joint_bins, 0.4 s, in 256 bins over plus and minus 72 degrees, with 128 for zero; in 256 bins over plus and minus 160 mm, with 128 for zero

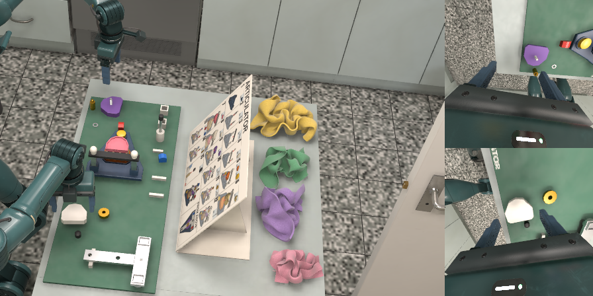R joints 86 50 -89 123 -93 90 -25, 374 -174 70, 0 0 -100, 99 13 0, 83. L joints 103 68 -98 117 -84 91 41, 395 298 122, 0 0 -100, -14 -99 0, 90. Torso joints 379. Base. Camera 672 -1226 1543, 4 66 -75, 99 6 10

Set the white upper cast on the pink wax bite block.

123 127 125 126 121 124 127 181 128 128 128 128 128 128 128 207 128 128 128 128
